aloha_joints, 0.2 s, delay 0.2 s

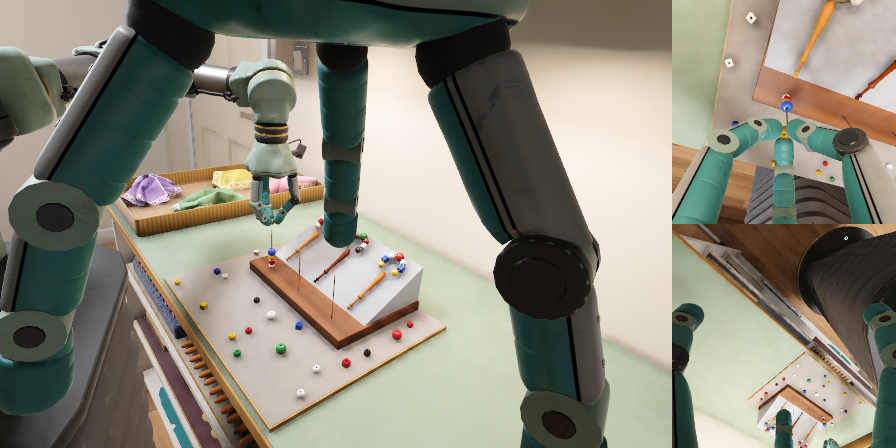R joints 120 42 -78 123 -100 129 96, 330 -170 360, 0 0 -100, -57 82 0, 142, tips 0 -82 147, 71 41 147, -71 41 147. L joints 105 75 -106 112 -121 106 -16, 404 425 140, 0 0 -100, 95 -32 0, 6, tips 0 11 146, 9 -5 147, -10 -6 146. Torso joints 333. Base. Camera 299 -282 448, 29 87 -41, 95 -29 7
[1.827, 1.316, -1.844, 1.957, -2.107, 1.843, -0.276, 0.04, 0.000, 0.011, 0.146, 0.009, -0.005, 0.147, -0.010, -0.006, 0.146, 2.091, 0.727, -1.362, 2.139, -1.738, 2.250, 1.681, 1.00, 0.000, -0.082, 0.147, 0.071, 0.041, 0.147, -0.071, 0.041, 0.147, 0.333, 0.000, 0.000, 0.000]

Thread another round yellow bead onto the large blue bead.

[1.810, 1.316, -1.844, 1.975, -2.111, 1.824, -0.255, 0.00, 0.000, 0.008, 0.145, 0.006, -0.003, 0.145, -0.006, -0.004, 0.145, 2.091, 0.727, -1.362, 2.139, -1.737, 2.251, 1.681, 1.00, 0.000, -0.082, 0.147, 0.071, 0.041, 0.147, -0.071, 0.041, 0.147, 0.333, 0.000, 0.000, 0.000]
